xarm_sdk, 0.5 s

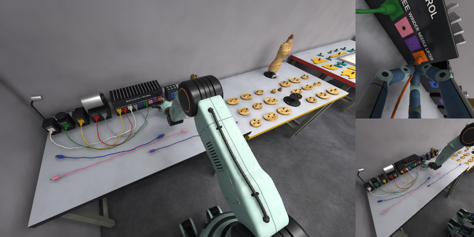R 739 20 49, 93 1 -36, 20 -84 51, 1, tips 0 -8 146, 7 4 147, -7 5 147. Base. Camera 46 181 681, 62 -24 -75, -37 -93 0
arm.set_servo_cartesian([739.5, 19.6, 48.5, 125.6, -51.5, 61.1])
arm.set_gripper_position(6)
arm.move_thumb(0.0, -8.4, 146.3)
arm.move_index(7.1, 4.3, 146.8)
arm.move_middle(-7.4, 4.6, 147.0)
base.move(0.0, 0.0, 0.0)

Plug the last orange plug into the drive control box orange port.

arm.set_servo_cartesian([742.4, 19.9, 46.5, 123.5, -52.2, 63.8])
arm.set_gripper_position(0)
arm.move_thumb(0.0, -0.4, 143.3)
arm.move_index(6.7, 3.6, 147.0)
arm.move_middle(-0.5, -4.3, 142.0)
